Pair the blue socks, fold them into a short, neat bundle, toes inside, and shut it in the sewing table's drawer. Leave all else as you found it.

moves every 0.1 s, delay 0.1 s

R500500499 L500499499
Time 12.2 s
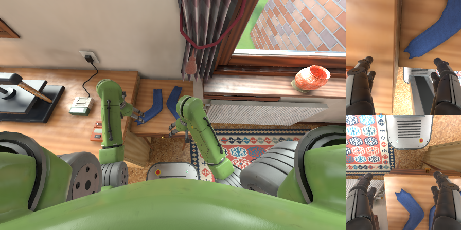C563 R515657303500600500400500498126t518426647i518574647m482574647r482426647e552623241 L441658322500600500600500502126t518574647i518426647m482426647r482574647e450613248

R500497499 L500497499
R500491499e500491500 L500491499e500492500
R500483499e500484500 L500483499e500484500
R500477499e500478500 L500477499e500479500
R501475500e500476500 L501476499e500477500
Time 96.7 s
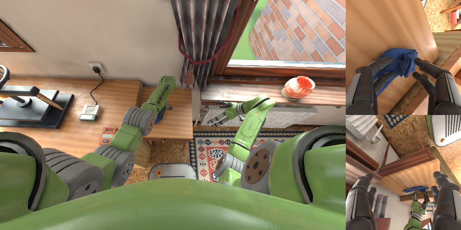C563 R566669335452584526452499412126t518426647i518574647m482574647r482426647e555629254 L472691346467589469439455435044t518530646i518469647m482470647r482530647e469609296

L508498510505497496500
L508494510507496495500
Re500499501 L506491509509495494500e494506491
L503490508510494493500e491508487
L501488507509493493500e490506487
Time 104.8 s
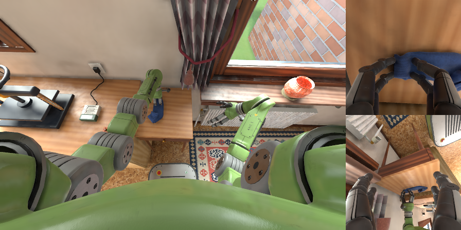C563 R566669335452584526452499412126t518426647i518574647m482574647r482426647e556630255 L474698378500600499502499400032t518524646i518476647m482476647r482523646e462608307

Lt500495499i500508498m500507498r500491498
L499504499t500492497i500512496m500511496r500487496
Lt500493498m500510497r500489497
Lt500495499i500507498m500507498r500492498
Li500502500m500502500r500497500
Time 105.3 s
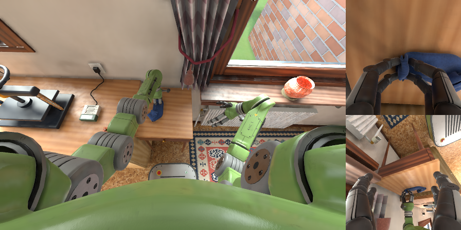C563 R566669335452584526452499412126t518426647i518574647m482574647r482426647e556630255 L474699377500600499502499400011t518515644i518488643m482487643r482512643e462608307

Lt500500501i500499501m500499501r500500501
Lt500502502i500497502m500498502r500502502
Li500497502r500503502
Lt500497500i500504499m500505499r500496500
Lt500490496i500515493m500516493r500486494
Lt500483493i500524488m500525488r500477489
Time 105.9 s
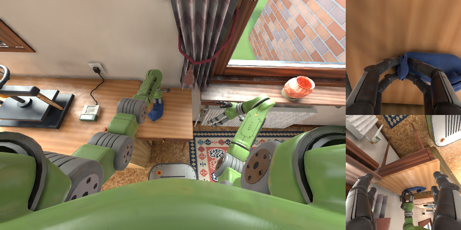C563 R566669335452584526452499412126t518426647i518574647m482574647r482426647e556630255 L474698378500600500502500400009t518513644i518488644m482487645r482510644e461608307

L500501498i500521489r500478489
hold
Lt500486494i500521490m500523489
Li500521489
Li500522489
Lr500478489
hold
Lm500524488
L499499498t500485493
L500497498i500522488
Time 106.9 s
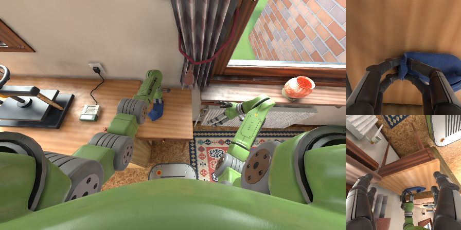C563 R566669335452584526452499412126t518426647i518574647m482574647r482426647e556630255 L474698377500600500502500400003t518510644i518491644m482489645r482508644e462608306

L500495498i500523488
L499492498
L499488498501500500500
L500485497502500500500
L500485496r500477488
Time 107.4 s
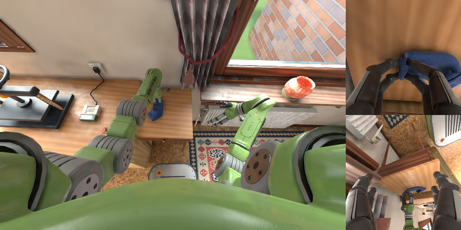C563 R566669335452584525452499412126t518426647i518574647m482574647r482426647e556630254 L474695377500600500502500400002t518510644i518491644m482489645r482508644e461608304

L499486495502500500500
L499486495502500500500
L500486493503501500500m500525487e498506486
L499486491503502500500e497508483
L499489489504503499500
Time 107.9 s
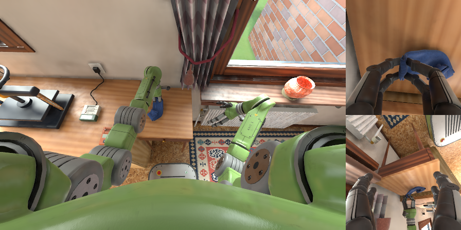C563 R566669335452584525452499412126t518426647i518574647m482574647r482426647e556630254 L474687374500600506501506400002t518510644i518491644m482489645r482507644e460612294

L499490488504504499500
L499490487504504499500
L499491487505505499500t500485493
L498492486505506499500
L498493486505506499500
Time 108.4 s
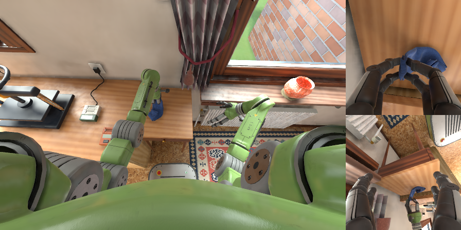C563 R566669335452584525452499412126t518426647i518574647m482574647r482426647e556630255 L474682369503599514494514401002t518509644i518491644m482489645r482507644e458616284

L498494485505506498500t500485493i500524487
L498495485505507498500
L498496485506508498500
L497497484506508498500
L497498484506509498500
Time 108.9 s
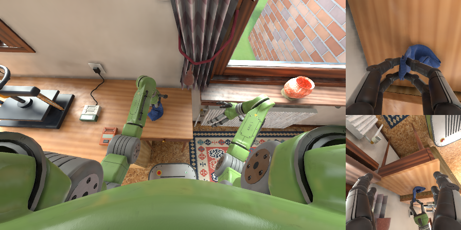C563 R566669335452584525452499412126t518426647i518574647m482574647r482426647e556630255 L473679361509597524480526405002t518509644i518491645m482489645r482507644e455621268

L496499485507510497500
L495500487507510497500
L494501489507510497500t500485492m500526486
L494502490508510497500
L493503490508509497500
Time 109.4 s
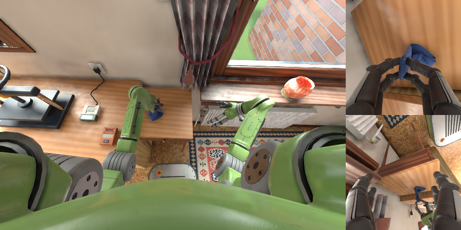C563 R566669335452584526452499412126t518426647i518574647m482574647r482426647e556630255 L471679354519592534465539415002t519509644i518490645m482489645r482507644e452625254

L493504490508509497500
L493506490508509497500
L493507491509509496500
L494508492508508496500
L495508492507507497500
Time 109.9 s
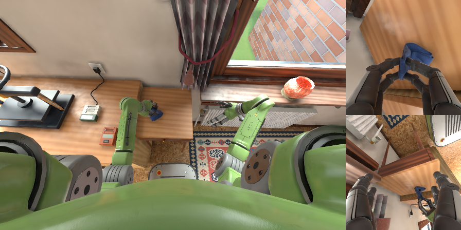C563 R566669335452584526452499412126t518426647i518574647m482574647r482426647e556630255 L467682350532584544455554429002t519508644i518491645m482489645r482506644e451628244

L495507494505506498500
L496506495504504498500
hold
L499501498
L500499499501500500500
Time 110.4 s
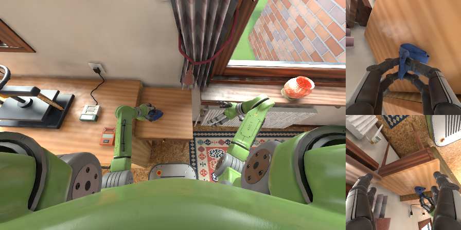C563 R566669335452584525452499412126t518426647i518574647m482574647r482426647e556630255 L466685348538580547452560437002t519508644i518490645m482488645r482506644e451630241

hold
hold
hold
L499501499501501499500
L498502497502501498500
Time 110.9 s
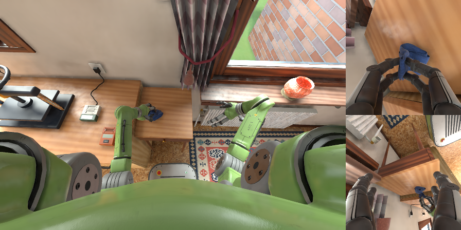C563 R566669335452584526452499412126t518426647i518574647m482574647r482426647e556630255 L466685348538579548451561437002t519508644i518490645m482488645r482506644e451630241

L497503496503501497500
L496505495504502497500
L496505495505502497500
L496504495505501496500
L497504496504501497500
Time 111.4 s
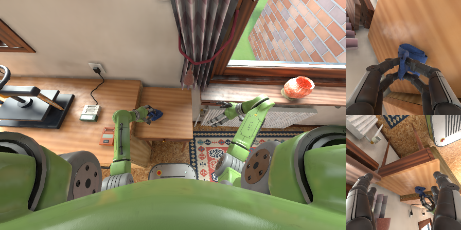C563 R566669335452584526452499412126t518426647i518574647m482574647r482426647e556630255 L464687346544574552453568443002t519508644i518490645m482488645r482506643e452631238

L498502497503501498500
L499501498
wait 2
Lt500486493m500526486
Lt500493496i500515492m500517491r500488494
Lt499507501i500497499m500499498r500506501
Lt499517503i500484502m500487501r500519503
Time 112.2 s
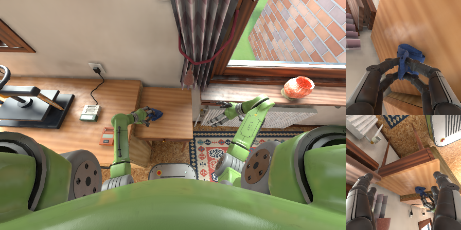C563 R566669335452584526452499412126t518426647i518574647m482574647r482426647e556630255 L463688345546571554455571446002t519508644i518490645m482488646r482506643e452632237

Lt500518503i500482502m500484501r500521503
Li500485502m500486502r500517502
Lt500504500i500494500m500494501r500507501
hold
Lr500499500
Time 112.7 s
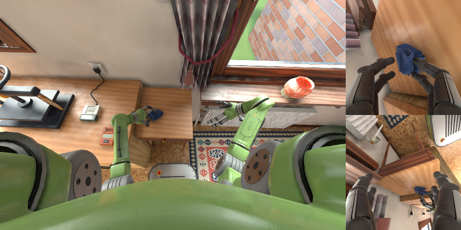C563 R566669335452584526452499412126t518426647i518574647m482574647r482426647e556630255 L463688345546571554455571446039t519528647i518473647m482473647r482528647e452632237

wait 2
L498499497
L497499496499500501500
L496499494497500503500
L494499493496500504500
Re500499500 L492499490495500505500e500501498
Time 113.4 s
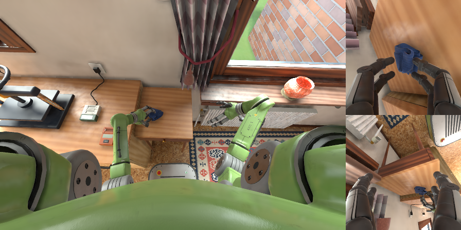C563 R566669335452584526452499412126t518426647i518574647m482574647r482426647e556630255 L462688343544574551453568444038t518527647i518473646m482473647r482527647e452631237

L491498489493499506500e500502498
L492498489492499507500e499500501
L493498490491500508500e498500504
Re500500500 L493497490490500509500e498501506
L493494492490500509500e497499509
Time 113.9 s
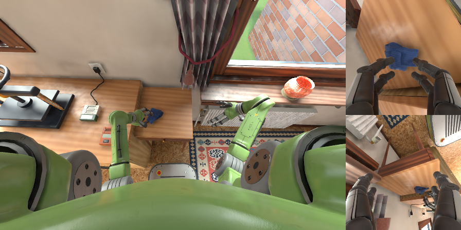C563 R566669335452584526452499412126t518426647i518574647m482574647r482426647e556630255 L457687338533585540445552435038t518527647i518473646m482473647r482527647e452631237

L496493495489500509500e497496514
L499492498489501508500
L500489499490501508500
L501486500491501507500
L502485501493501506500
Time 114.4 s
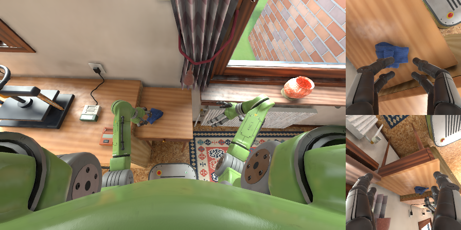C563 R566669335452584525452499412126t518426647i518574647m482574647r482426647e556630255 L455683335519596523438530427038t518527647i518473646m482473647r482527647e451629245

L502485501494501505500
L503486500494501504500
L503486500495501503500
L503487500497501502500
L502490500498501501500
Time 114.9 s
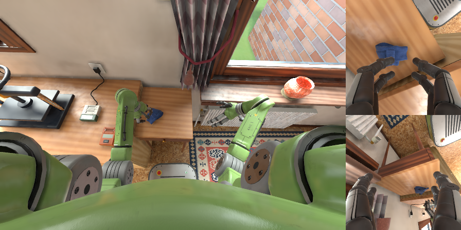C563 R566669335452584526452499412126t518426647i518574647m482574647r482426647e556630255 L457676336511598513435517426038t518527647i518473646m482473647r482527647e451625251

L502492500498501501500
L502494500
hold
hold
hold
